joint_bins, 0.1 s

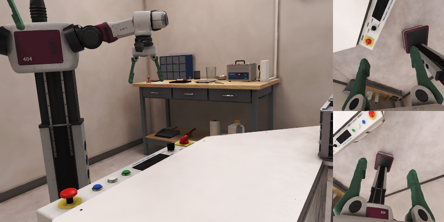R joints 112 5 9 -156 115 -157, 527 22 1275, 0 0 -100, 0 -100 0, 100. L joints -6 102 103 -80 81 -169, 316 422 1095, 0 0 -100, 0 -100 0, 100. Torso joints 840. Camera 1333 350 1166, -97 14 -19, 15 99 -5

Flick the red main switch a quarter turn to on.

128 128 128 128 128 128 255 137 118 129 120 139 132 255 120
